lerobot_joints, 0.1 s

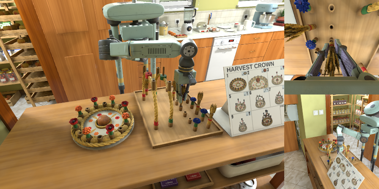R joints 42 109 -82 108 -70 91 68, 667 121 89, 0 0 -100, 0 -100 0, 17. Torso joints 615. Base. Camera 1245 -202 522, -82 17 -54, 23 97 -4
{"j1.pos": 41.8, "j2.pos": 108.8, "j3.pos": -82.1, "j4.pos": 108.2, "j5.pos": -69.6, "j6.pos": 91.4, "j7.pos": 68.1, "grip.pos": 14, "t1.pos": 615.0, "forward.pos": 0.0, "left.pos": 0.0, "turn_left.pos": 0.0}

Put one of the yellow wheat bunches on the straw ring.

{"j1.pos": 41.9, "j2.pos": 109.8, "j3.pos": -80.7, "j4.pos": 107.3, "j5.pos": -68.2, "j6.pos": 92.6, "j7.pos": 67.7, "grip.pos": 8, "t1.pos": 615.1, "forward.pos": 0.0, "left.pos": 0.0, "turn_left.pos": 0.0}
